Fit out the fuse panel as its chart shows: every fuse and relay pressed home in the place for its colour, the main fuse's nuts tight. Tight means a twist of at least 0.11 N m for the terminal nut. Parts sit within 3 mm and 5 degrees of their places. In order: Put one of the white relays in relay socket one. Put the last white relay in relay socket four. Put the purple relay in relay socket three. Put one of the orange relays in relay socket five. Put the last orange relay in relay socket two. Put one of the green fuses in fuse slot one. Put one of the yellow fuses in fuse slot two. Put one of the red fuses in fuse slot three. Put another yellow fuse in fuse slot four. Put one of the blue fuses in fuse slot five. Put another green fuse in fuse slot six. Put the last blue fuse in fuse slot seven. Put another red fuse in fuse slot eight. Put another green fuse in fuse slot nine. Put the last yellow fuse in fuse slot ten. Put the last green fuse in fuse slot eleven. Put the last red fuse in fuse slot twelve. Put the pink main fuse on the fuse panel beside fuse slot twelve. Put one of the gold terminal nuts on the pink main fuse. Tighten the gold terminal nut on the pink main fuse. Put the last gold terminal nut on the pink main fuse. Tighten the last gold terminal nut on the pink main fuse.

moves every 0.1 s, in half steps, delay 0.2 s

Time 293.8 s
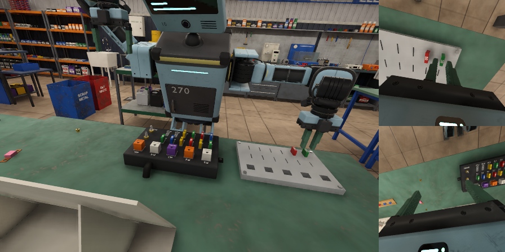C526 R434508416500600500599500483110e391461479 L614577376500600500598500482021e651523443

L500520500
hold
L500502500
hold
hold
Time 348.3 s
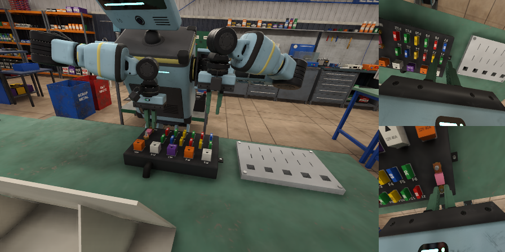C526 R468572394500600500402500522012e392507395 L524549381500600500598500483021e594517405

R502504500500580500500
R502502500500574500500
R502502500500564498500
R502502500500554498500
R502502500500544500500
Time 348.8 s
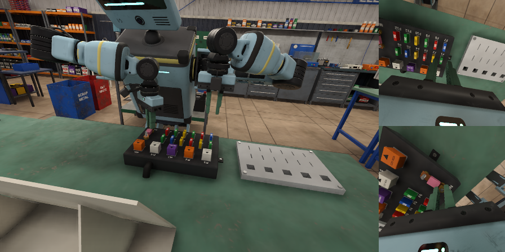C526 R468572395500600500441500581012e393504395 L524549382500600500598500483021e594517405

R502504500500528500500
R502502500500512500500
hold
hold
R500500500500500500500
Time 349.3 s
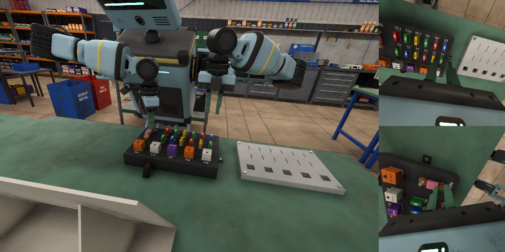C526 R468572395499600500466500594012e393503396 L524549381500600500598500483021e594517405

hold
hold
hold
R500500500500500500515
R500500500500500500509
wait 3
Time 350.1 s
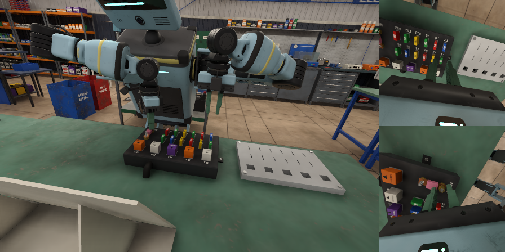C526 R468572395499600500466500594021e393503396 L524549381500600500598500483021e594517405

hold
R502498500
R502496500500496498500
R502498502500480498500
R500500500500460500500
R500500500500434500500
R500500500500414500500
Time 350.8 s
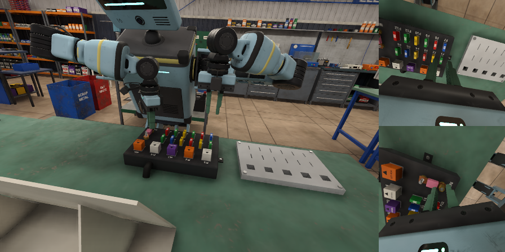C526 R469571395500600500457500590021e392503396 L524549381500600500598500483021e594517405

R500500500500402500500
R500502500500394500500
R500502500500396500500
R500500500500402500500
R500500500500412500500
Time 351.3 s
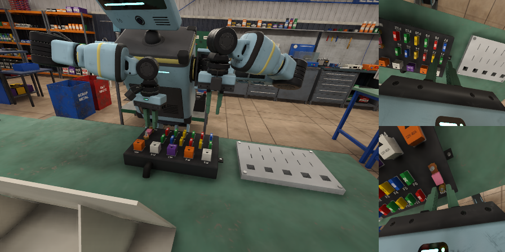C526 R468572395500600500404500527021e392508395 L524549381500600500598500483021e594517405

R500500500500426500500
R500500500500456500500e500498500
R500500500
hold
R500498500500500500500
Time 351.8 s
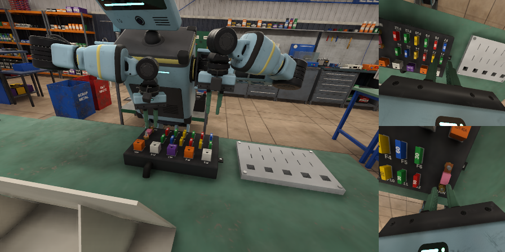C526 R468572395500600500406500465021e392510394 L524549381500600500598500483021e594517405

R500500500
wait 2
R498500500
R498498500500496500500
R498498498500476500500
R500500500500450500500
R500502500500422500500
